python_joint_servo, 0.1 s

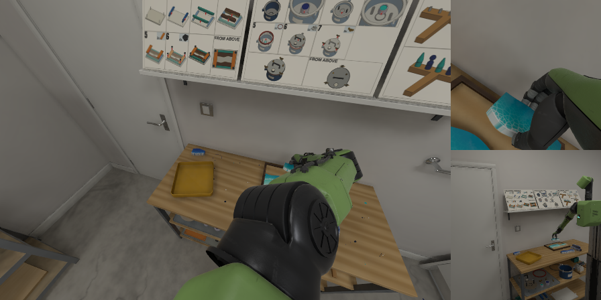R joints -49 61 43 3 120, 51 -769 960, 4 -5 -100, 30 -95 6, 42, tips 14 17 124, 23 75 126, 6 74 125, -11 44 55. Torso joints 939. Base. Head -57 46. Camera 94 -69 1696, 38 -59 -72, -84 -54 0
arm.servo_j([-0.851, 1.063, 0.755, 0.044, 2.088])
arm.gripper.move(0.042)
arm.move_thumb(0.014, 0.017, 0.124)
arm.move_index(0.023, 0.075, 0.126)
arm.move_middle(0.006, 0.074, 0.125)
arm.move_ring(-0.011, 0.044, 0.055)
torso.move(0.939)
base.move(0.000, 0.000, 0.000)
head.move(-1.000, 0.801)

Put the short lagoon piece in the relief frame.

arm.servo_j([-0.960, 1.088, 0.699, 0.236, 2.105])
arm.gripper.move(0.027)
arm.move_thumb(0.017, 0.051, 0.114)
arm.move_index(0.022, 0.056, 0.121)
arm.move_middle(0.006, 0.056, 0.119)
